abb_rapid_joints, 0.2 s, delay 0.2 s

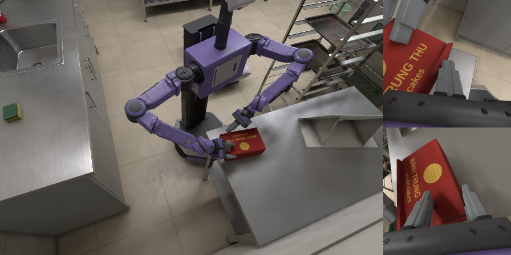R joints 84 89 83 122 117 43 -51, 466 -226 880, 36 74 -57, 79 -57 -24, 52. L joints 101 20 70 112 99 25 -20, 364 -157 877, -7 -76 -64, -100 9 0, 0. Torso joints 658. Base. Camera 660 -674 1802, -40 34 -85, 60 80 3
T_ROB_R: MoveAbsJ [83.8,89.4,83.1,122.0,117.0,42.7,-51.4], vmax, fine, tool0;
T_ROB_R: g_MoveTo 52.3;
T_ROB_L: MoveAbsJ [101.2,19.7,69.9,112.2,98.7,25.1,-20.0], vmax, fine, tool0;
T_ROB_L: g_MoveTo 0.0;
Set_torso [658.1];
Set_base [0.0,0.0,0.0];

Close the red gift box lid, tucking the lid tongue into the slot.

T_ROB_R: MoveAbsJ [86.2,91.9,84.9,122.6,116.2,48.3,-52.1], vmax, fine, tool0;
T_ROB_R: g_MoveTo 49.9;
T_ROB_L: MoveAbsJ [104.5,24.5,70.9,117.4,99.1,26.6,-19.0], vmax, fine, tool0;
T_ROB_L: g_MoveTo 0.3;
Set_base [-0.1,0.0,0.0];
